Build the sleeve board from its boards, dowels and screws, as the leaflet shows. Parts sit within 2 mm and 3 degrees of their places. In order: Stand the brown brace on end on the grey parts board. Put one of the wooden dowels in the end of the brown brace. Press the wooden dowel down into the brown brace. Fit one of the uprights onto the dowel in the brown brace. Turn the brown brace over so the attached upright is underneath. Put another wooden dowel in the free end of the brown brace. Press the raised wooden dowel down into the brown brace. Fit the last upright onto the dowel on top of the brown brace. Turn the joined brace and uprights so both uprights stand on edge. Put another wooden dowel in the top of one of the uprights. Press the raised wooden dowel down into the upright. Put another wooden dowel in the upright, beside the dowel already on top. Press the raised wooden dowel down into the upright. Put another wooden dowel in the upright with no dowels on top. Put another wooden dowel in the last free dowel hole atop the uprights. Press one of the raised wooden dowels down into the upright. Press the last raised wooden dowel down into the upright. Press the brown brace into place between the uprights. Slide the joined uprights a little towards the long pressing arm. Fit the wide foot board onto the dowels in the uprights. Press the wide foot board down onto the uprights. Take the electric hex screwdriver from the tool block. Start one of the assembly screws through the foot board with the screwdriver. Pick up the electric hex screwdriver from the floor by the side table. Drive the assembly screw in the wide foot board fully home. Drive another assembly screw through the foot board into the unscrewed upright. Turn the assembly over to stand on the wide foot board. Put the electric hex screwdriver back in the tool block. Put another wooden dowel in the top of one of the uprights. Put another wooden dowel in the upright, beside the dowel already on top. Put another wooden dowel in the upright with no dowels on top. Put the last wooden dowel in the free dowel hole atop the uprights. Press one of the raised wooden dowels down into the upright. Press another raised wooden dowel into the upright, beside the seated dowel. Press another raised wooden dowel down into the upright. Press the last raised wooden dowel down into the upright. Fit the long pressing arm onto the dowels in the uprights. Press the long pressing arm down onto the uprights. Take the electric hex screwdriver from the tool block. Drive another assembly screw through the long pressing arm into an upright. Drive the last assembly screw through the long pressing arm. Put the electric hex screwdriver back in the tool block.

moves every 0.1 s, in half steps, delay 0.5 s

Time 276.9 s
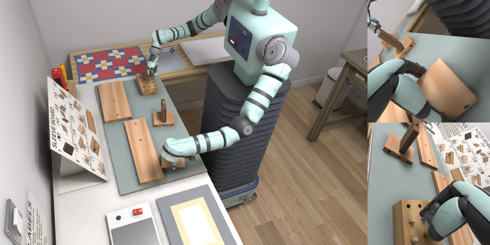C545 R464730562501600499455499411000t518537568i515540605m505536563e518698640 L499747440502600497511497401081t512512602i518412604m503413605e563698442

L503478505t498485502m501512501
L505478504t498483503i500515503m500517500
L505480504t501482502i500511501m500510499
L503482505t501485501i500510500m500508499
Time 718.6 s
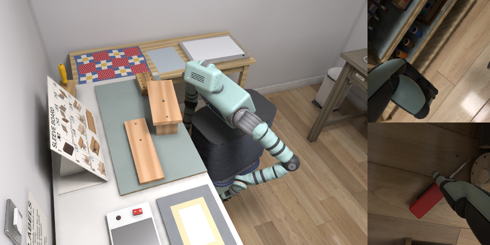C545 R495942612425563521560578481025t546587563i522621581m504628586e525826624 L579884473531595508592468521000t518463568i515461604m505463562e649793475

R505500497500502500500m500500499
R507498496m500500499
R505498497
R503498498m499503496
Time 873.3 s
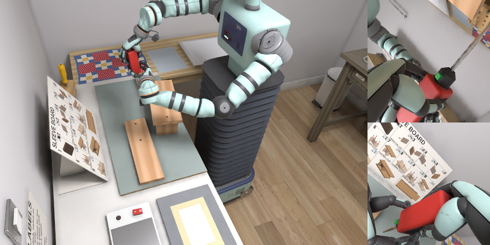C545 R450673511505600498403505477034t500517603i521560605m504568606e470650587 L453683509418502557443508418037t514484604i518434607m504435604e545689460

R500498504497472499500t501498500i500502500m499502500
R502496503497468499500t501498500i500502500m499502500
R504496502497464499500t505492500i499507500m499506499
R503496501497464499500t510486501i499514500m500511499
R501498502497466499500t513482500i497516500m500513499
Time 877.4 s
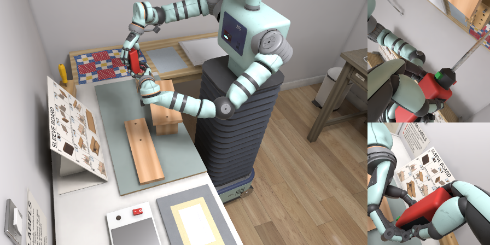C545 R449674510506599491433498426041t513512604i518566605m504564605e471662596 L453684508416502554446507416036t512483604i518434607m504434605e546690459

Rt507549474i499468487m500480493
hold
Rm501480493
hold
hold
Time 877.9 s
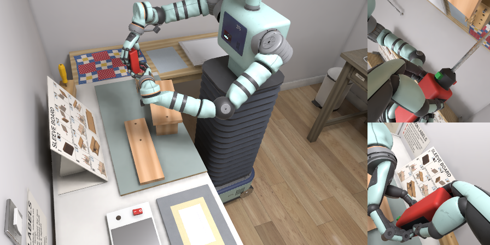C545 R449674510507599491433498426035t513515604i519563605m503563605e471662596 L453683508416502554446507416036t512483604i518434607m504435605e546690459

Lt503471490i499513499m500517495
Lt500495499i500502500m500503499
Lt500501500i500499500m500499500
Lt500501500i500499500m500499500
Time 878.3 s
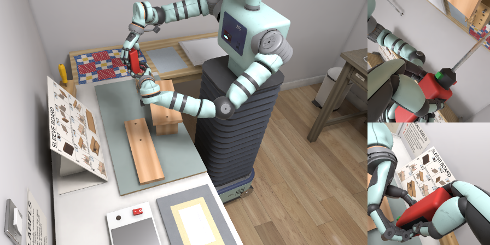C545 R449674510507599491433498426035t513515605i519562605m503563605e471662596 L453683508416502554446507416036t513483604i518434607m504435605e546690459

Lt500501500i500498499m500498500
Lt500501499i500497499m500498500
Lt500506499i500493498m500493500
Lt500512499i500492498m500488500
L503498501t500515500i500490498m500484500
Lt500515500i500488499m500484500
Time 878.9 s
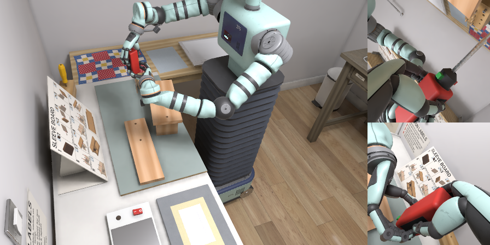C545 R449674510506599491433498426035t513515605i519562605m503563605e471663596 L453683508416502554446507416041t513486604i518433607m504433605e546690459

Lt500511501i500490500
hold
hold
Lm499501500
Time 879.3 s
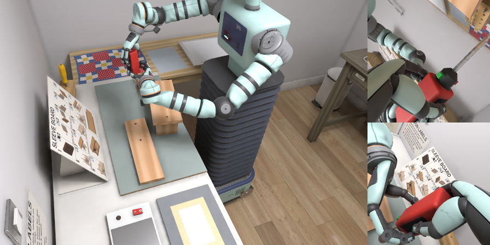C545 R449674510506599491433498426035t513515605i519562605m503563605e471663596 L453683508416502554446507416061t513496604i518424605m504421605e546690459

Lm499503500
Lm500504500
hold
L508496498
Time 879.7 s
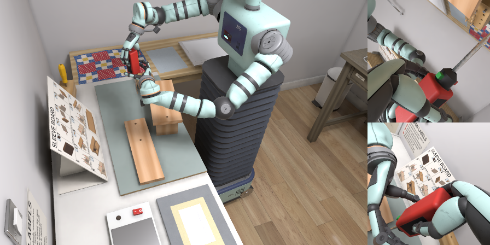C545 R449674510506599491433498426035t513515605i519562605m503563605e471663596 L453684508416502554446507416081t513507604i518414605m504411605e546690459

L515496494
L523496489
L529496483
L538498478
L543496475
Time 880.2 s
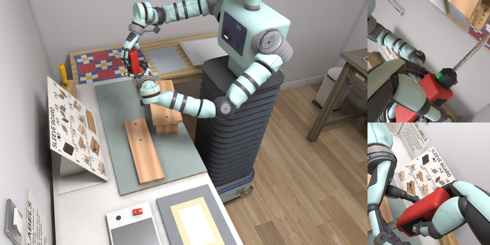C545 R449674510506599491433498426035t513515605i519562605m503563605e471663596 L453684508416502554446507416080t513507604i518414605m504415605e546690459

L543496475
L540496477
L533496481
L524498486
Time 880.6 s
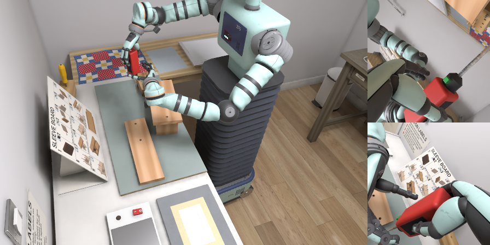C545 R449674510506599491433498426035t513515605i519562605m503563605e471663596 L459684504416502554447507416080t513507604i518414605m504415605e552692455

L516498491
L510496497
hold
L503498501
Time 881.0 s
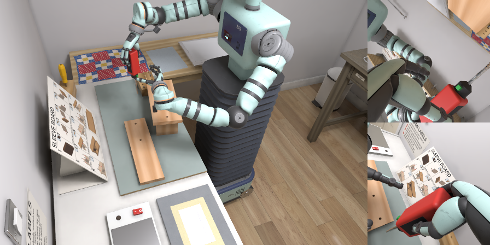C545 R449674510506599491433498426035t513515605i519562605m503563605e471663596 L467683498416502554447507416080t513507604i518414605m504415605e559694450

hold
hold
hold
hold
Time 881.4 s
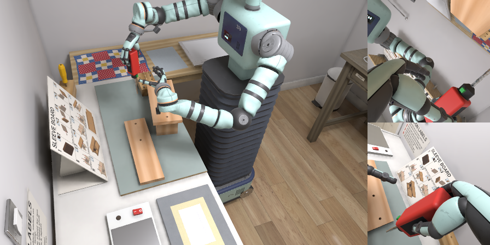C545 R449674510506599491433498426035t513515605i519562605m503563605e471663596 L470684497416502554446507416080t513507604i518414605m504415605e561695449

L504496502
hold
L504496502
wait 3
Lt509494502i500496499m500498500
Lt535473498i501485493m500489499
Lt549449485i503476487m500472493
Lt539430468i504472480m500463484
Lt505428459i503480484m500473487
Lt486449468i502489490m500485489
Lt486474482i501496495m500494494
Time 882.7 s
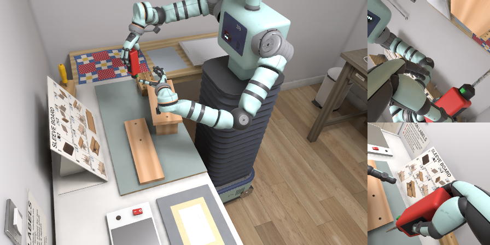C545 R449674510506599491433498426035t513515605i519562605m503563605e471663596 L470683497416502554446507416080t517505605i518412604m504414605e561695449

Lt493492495i499500500m500501500
Lt497508506i493524516m499524513
Lt491521512i492552522m500568510
Lt481533510i494568515m501581482
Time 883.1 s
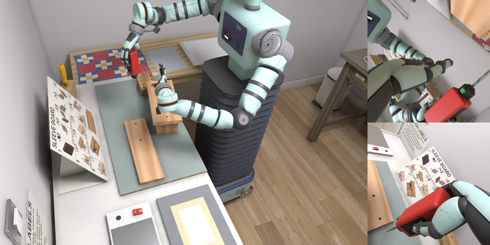C545 R449674510506599491433498426035t513515605i519562605m503563605e471663596 L470683497416502554446507416030t558423569i522384587m504376591e562695449

Lt472540499i498553503m502563461
Lt478528495m502527463
Lt485519494
Lt493508497i500502500
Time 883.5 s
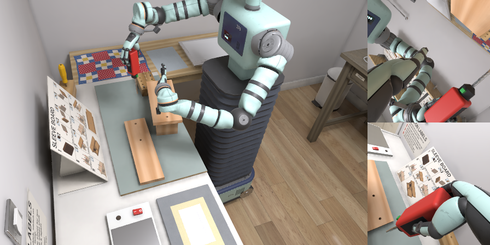C545 R449674510506599491433498426035t513515605i519562605m503563605e471663596 L470683497416502554446507416014t549418567i518395596m503388598e561695449

Lm500501498
L506496499503498501500t498501498
L510494497504496500500
L517494490507494500500
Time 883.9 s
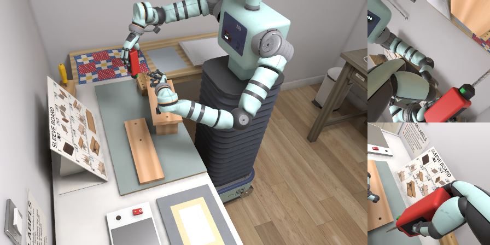C545 R449674510506599491433498426035t513515605i519562605m503563605e471663596 L470683497416502554446507416000t524457571i514459605m505463566e561695449

L528492484514490501500
L535492477522486501500
L539490472525482504500
L545490469527480503500
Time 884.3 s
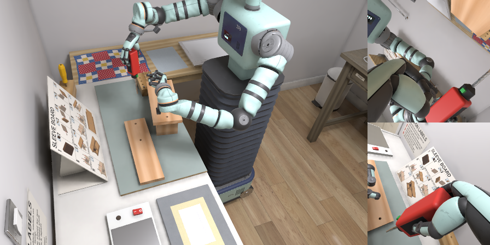C545 R449674510506599491433498426035t513515605i519562605m503563605e471663596 L470683496415501553447508416000t518463568i514460605m505464563e563696449

L545490469527480503500
L539492472528482500500
L535498477528482497500e549538543
L530502480529480494500
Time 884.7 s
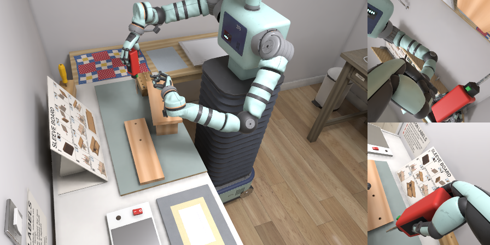C545 R449674510506599491433498426035t513515605i519562605m503563605e471663596 L476682492411495545455519413000t518463568i514459605m505464562e574703451

L528506484528480493500
L529508486528482493500
L529508486528482493500
L525508488527482491500
